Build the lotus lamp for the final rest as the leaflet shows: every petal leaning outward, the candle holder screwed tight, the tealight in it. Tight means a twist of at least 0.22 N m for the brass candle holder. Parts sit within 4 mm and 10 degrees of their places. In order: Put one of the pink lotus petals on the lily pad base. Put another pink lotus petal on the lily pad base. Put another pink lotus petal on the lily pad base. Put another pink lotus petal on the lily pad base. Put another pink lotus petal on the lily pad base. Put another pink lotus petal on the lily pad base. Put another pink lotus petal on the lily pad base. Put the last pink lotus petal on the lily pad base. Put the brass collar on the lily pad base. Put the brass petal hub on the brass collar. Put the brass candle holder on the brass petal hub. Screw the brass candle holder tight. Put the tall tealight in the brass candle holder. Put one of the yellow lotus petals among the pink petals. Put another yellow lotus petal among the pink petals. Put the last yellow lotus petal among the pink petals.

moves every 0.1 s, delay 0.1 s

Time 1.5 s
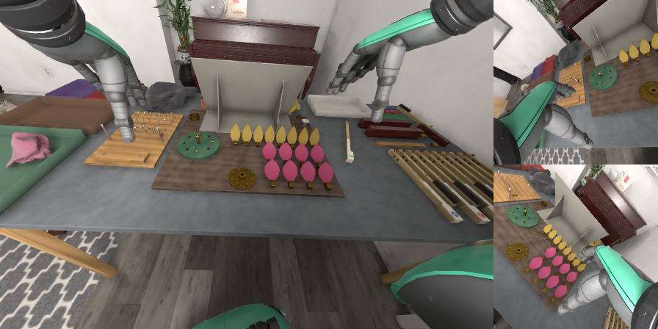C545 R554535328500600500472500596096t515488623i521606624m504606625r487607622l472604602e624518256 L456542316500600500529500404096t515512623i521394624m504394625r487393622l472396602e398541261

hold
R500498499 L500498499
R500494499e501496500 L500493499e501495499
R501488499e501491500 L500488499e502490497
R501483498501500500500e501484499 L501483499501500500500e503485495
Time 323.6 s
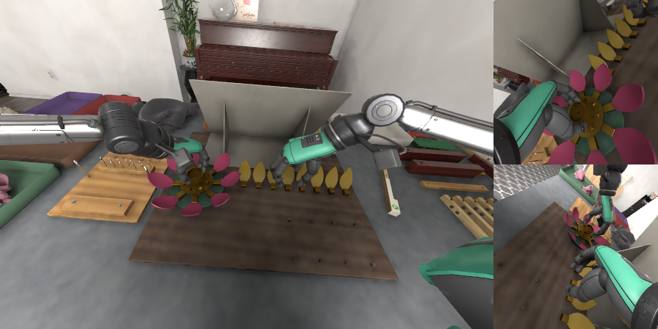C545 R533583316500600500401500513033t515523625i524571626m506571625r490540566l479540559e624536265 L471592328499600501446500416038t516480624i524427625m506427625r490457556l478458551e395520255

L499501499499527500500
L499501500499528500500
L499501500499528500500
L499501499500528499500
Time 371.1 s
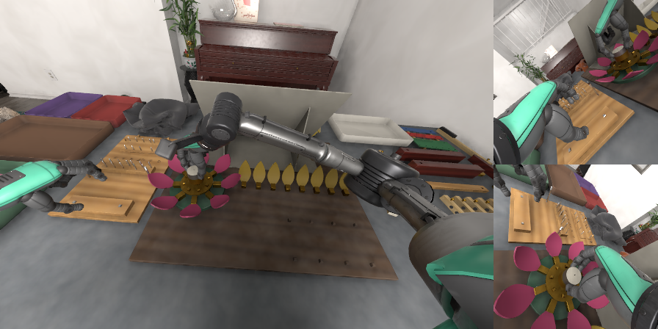C545 R472588328498600498426500567031t515524624i524571625m506569624r490543556l478542551e572565306 L415588308516591539466542416058t515490624i524416625m506417626r490459566l479461560e378540189

Rt500499500
Rt500499500i500502500m500502500
R500502500t500499500i500503500m500503501
Rt500494500i500506500m500507501r500499501l500499501
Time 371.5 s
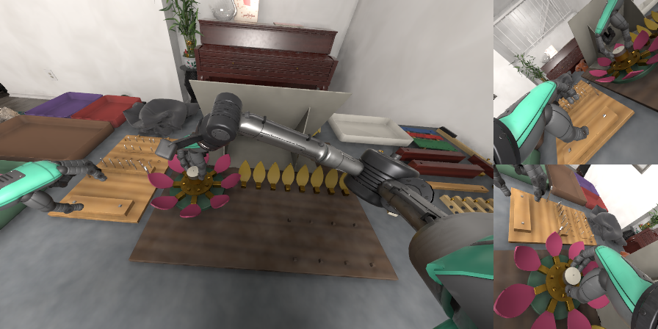C545 R472588328498600498426500567035t515522625i524573626m506570624r490543556l478542551e572565306 L415588308516591539466542416058t515490624i524416625m506417626r490459566l479461560e378540189

Rt500494500m500511502r500497503l500500503
Rm500513502r500498506l500499504
R500501500i499501500m500507501r500499504l501497504
Rm500499500r500500503l501498504
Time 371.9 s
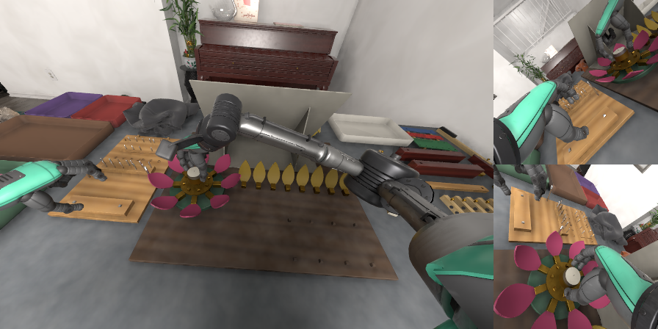C545 R472589327498600497426500567049t515516625i524578626m506582625r490540561l478540555e573565306 L415588308516591539466542416058t515490624i524416625m506417626r490459566l479461560e378540189

Rr500500502l501499504
Rm500497500r500500502
Rr500500502
Rr500500502l500500501
R500499500r500500502
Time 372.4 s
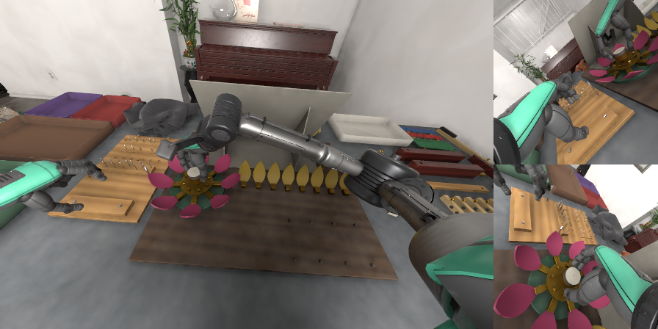C545 R472589327498600497426500567048t515515625i523578626m506579625r490540564l479539559e573565306 L415588308516591539466542416058t515490624i524416625m506417626r490459566l479461560e378540189

R500494500
R500489500
R500487500
R500488500
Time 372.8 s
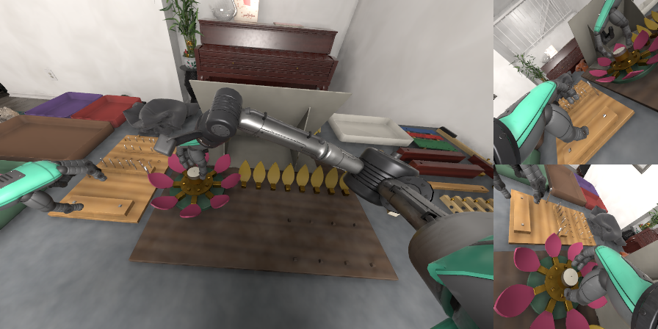C545 R472586328498600497426500567048t515515625i523578626m506578625r490540566l479539560e572564306 L415588308516591539466542416058t515490624i524416625m506417626r490459566l479461560e378540189

R500492500
hold
hold
hold
R510494498499502499500t500506500i500494500m500494500
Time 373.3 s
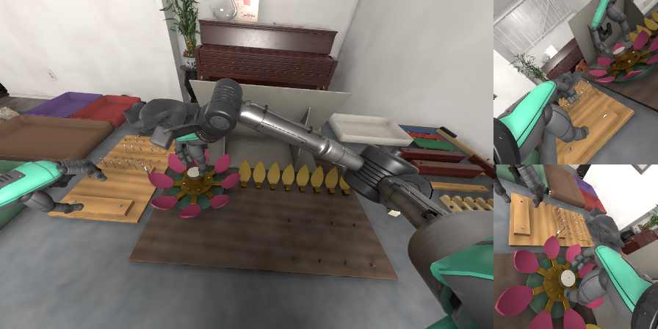C545 R472583328498600497426500567048t515515625i523578626m506578625r490540566l479539560e571563307 L415588308516591539466542416058t515490624i524416625m506417626r490459566l479461560e378540189

R522488496499504499500t500512500i500489500m500489500
R535486495499507499500t500505499i500498499m500498499e527490495
R545487496498510498500t501517496i499492498m500492497r500501498l500500498
R551491499497512497500t500503500i500496500m500496500r500500501l501500500
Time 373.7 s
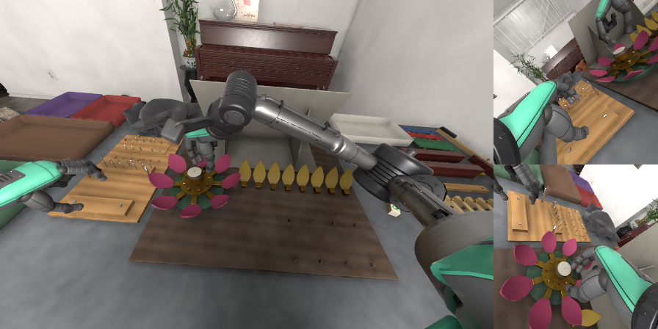C545 R483579326499600496432502573032t515524624i523572625m506572625r490540566l479539560e582560305 L415588308516591539466542416058t515490624i524416625m506417626r490459566l479461560e378540189

R553496501497514497500t501507499i500496500m500496500r501500500l500500499
R553499501496514497500t502517495i499491498m500491498r500500498l500501498
R552499500496514498500t500497500i500501500m500501500r500500501l500500501
R553499500496514498500t500504499i500497500m500497500r499500500l501500500
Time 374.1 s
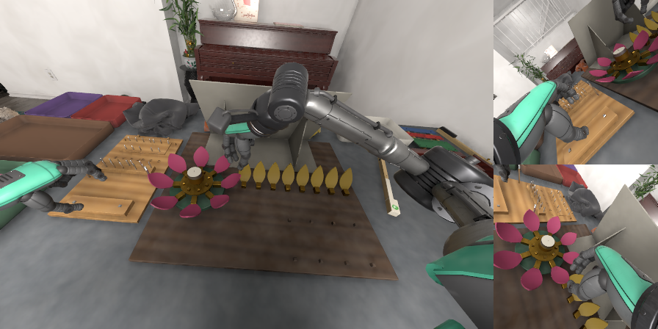C545 R503577326501600492446507584014t516535622i523565624m506565624r490540565l479539558e595557298 L415588308516591539466542416058t515490624i524416625m506417626r490459566l479461560e378540189

R554498501497514497500t498488503i501504502m500504502r500500502l500500502
R553498502497514497500
R551498502496514497500
R551499502496514497500t500497501
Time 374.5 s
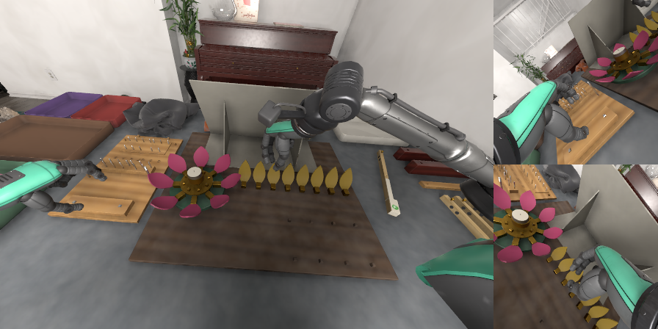C545 R528576326502599487467513594022t515529624i523566626m506566625r490540566l479539560e616547280 L415588308516591539466542416058t515490624i524416625m506417626r490459566l479461560e378540189

R553501503497513497500
R552502506497512498500
R551504509497510499500
R550505513498509499500e509476466
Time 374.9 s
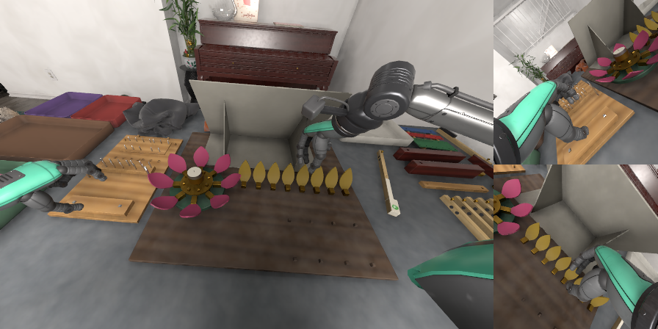C545 R551577328502598482486518597024t515527624i524566626m506566625r490540566l479539560e625532262 L415588308516591539466542416058t515490624i524416625m506417626r490459566l479461560e378540189

R549505515498508499500e505483473
R550505515498508499500e503486477
R551506514498508499500e502487480
R548507513499507499500e501491486
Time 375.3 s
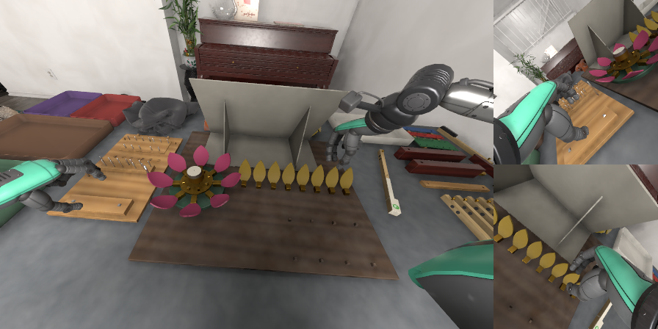C545 R573579333500598478498522598024t515527624i524566626m506566625r490540566l479539560e626525251 L415587308516591539466542416058t515490624i524416625m506417626r490459566l479461560e378540189

R541509512499506499500
R525511511
R510511508
R502507505
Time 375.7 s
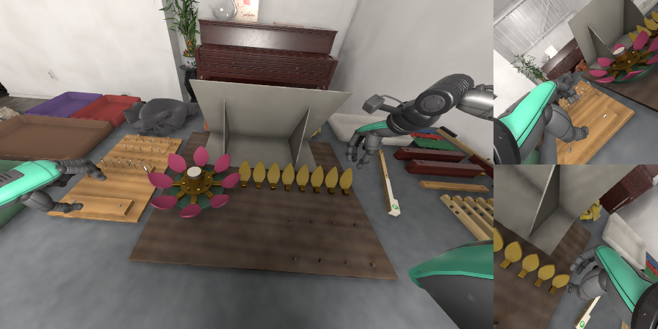C545 R587583338499597477505523597024t515527624i524567626m506567625r490540566l479539560e626524250 L415588308516591539466542416058t515490624i524416625m506417626r490459566l479461560e378540189

R499502501500501500500
hold
hold
R500504499
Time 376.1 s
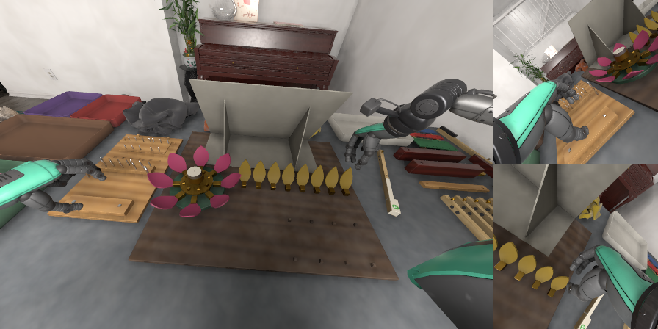C545 R587585339499597477506523597024t515527624i524566626m506567625r490540566l479539560e626525251 L415588308516591539466542416058t515490624i524416625m506417626r490459566l479461560e378540189

R499509498499500500500
R498513497497500500500
R498515496495500500500
R499517496492500500500
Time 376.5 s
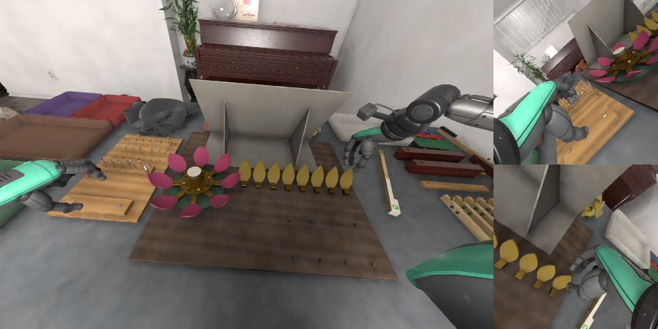C545 R587589338499597474506526596024t515527624i524566626m506567625r490540566l479539560e626525252 L415588308516591539466542416058t515490624i524416625m506417626r490459566l479461560e378540189

R499518496490500501500
R500517496490500501500
R500515495491500500500
R499511496493500500500
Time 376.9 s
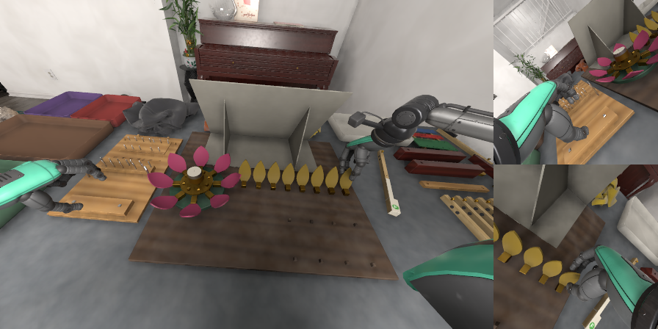C545 R587596335498592461505540592024t515527624i524567626m506567625r490540566l479539560e626529258 L415588308516591539466542416058t515490624i524416625m506417626r490459566l479461560e378540189

R499506498496500500500
R500502499498500500500
hold
R500500500
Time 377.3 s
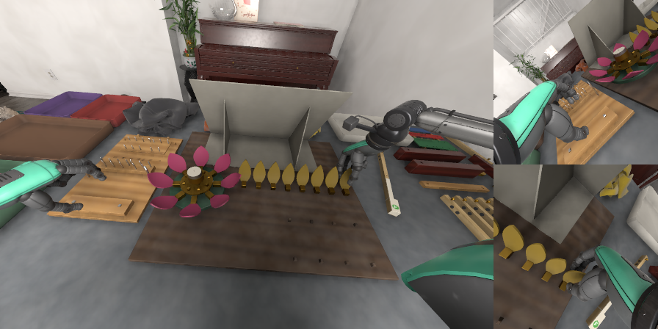C545 R586599334497589455505545589024t515527624i524566626m506567625r490540566l479539560e625531259 L415588308516591539466542416058t515490624i524416625m506417626r490459566l479461560e378540189

hold
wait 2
Rt502516499i498492500m498490499
Ri498490499m498489498
Ri498489498m499489497
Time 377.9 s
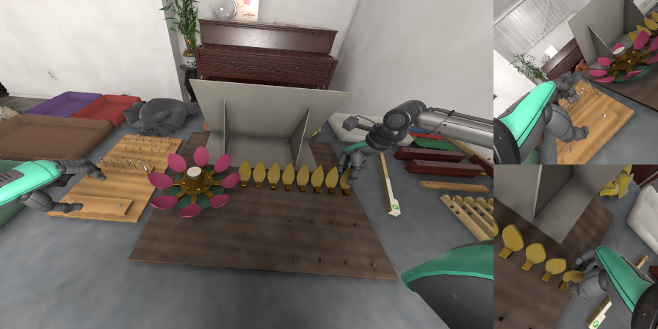C545 R586599334498589455505545589012t516535624i522563626m505561625r490540566l479539560e625531259 L415588308516591539466542416058t515490624i524416625m506417626r490459566l479461560e378540189

Ri499487496m500489496
Rt500505499i499487495m501488495
Rt500508497i499486494m501488493
Rt500513495i498486494m501487492
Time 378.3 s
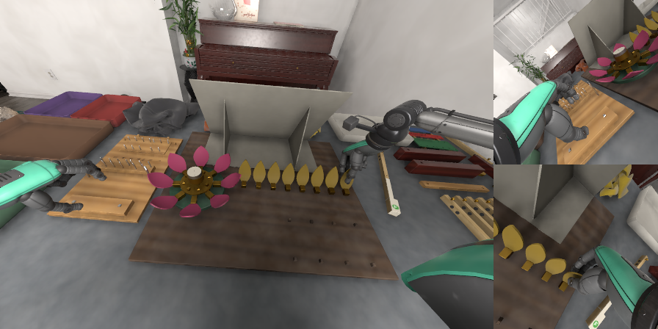C545 R586599334498589455505545589000t516537625i522552623m505551622r490540566l479539560e625531259 L415588308516591539466542416058t515490624i524416625m506417626r490459566l479461560e378540189

Rt500516493i498487493m500487491
Rt501521491i499487493
Rt502526489i501486493m501488491
hold
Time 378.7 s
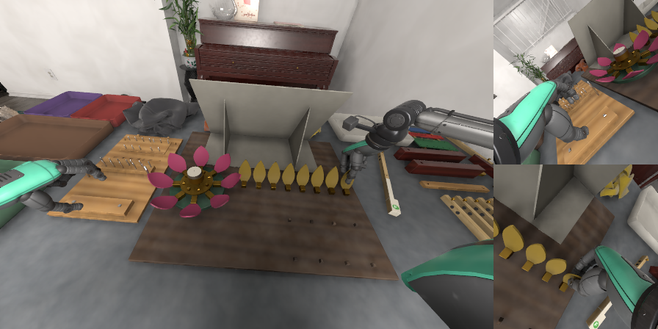C545 R586599334497589455505545589000t515536625i519550622m505550621r490540566l479539560e625531259 L415588308516591539466542416058t515490624i524416625m506417626r490459566l479461560e378540189

hold
Rt503518494i502505503m500506505
Rt503519494i502506503m501507505
Ri502507503m501508505
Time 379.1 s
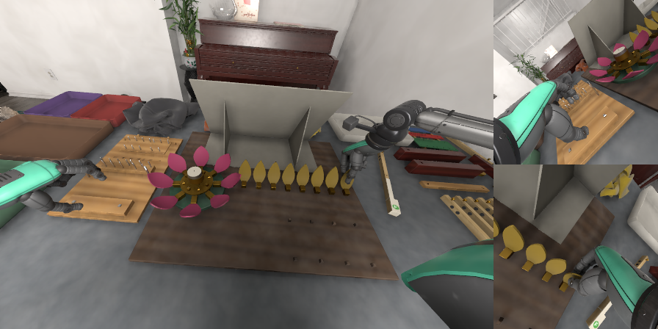C545 R586599334498589455505545589000t516540624i518554625m505554624r490540566l479539560e625531259 L415588308516591539466542416058t515490624i524416625m506417626r490459566l479461560e378540189

Ri503502501m501503502
Rt502512495i501497500m500496500
Rt502512495i500494499m500492498
hold
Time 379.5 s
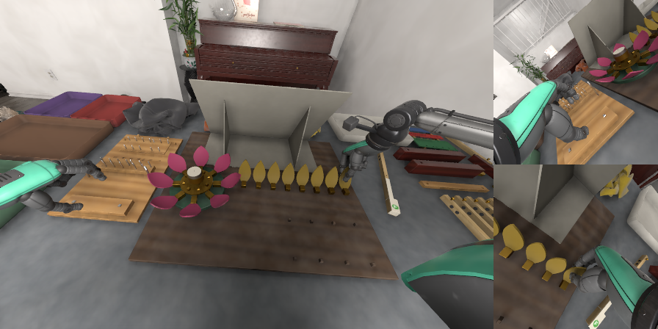C545 R586599334498589455505545589000t518548622i521560627m506560628r490540566l479539560e625531259 L415588308516591539466542416058t515490624i524416625m506417626r490459566l479461560e378540189

Rt502512495
Rt502514494
Rt502515493
Rt502515493
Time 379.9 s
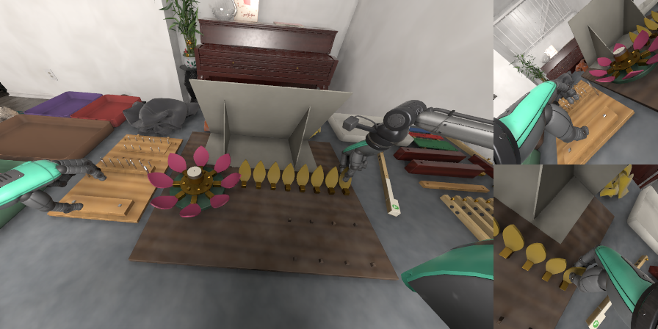C545 R586599334498589455505545589000t518548622i520560627m506560628r490540566l479539560e625531259 L415588308516591539466542416058t515490624i524416625m506417626r490459566l479461560e378540189

Rt502516493
Rt497498500i502491497m500491496
Rt499511495i501484494m499485492r500500498l500500498
Rt501524487i499478491m499479489r500500497l501500497
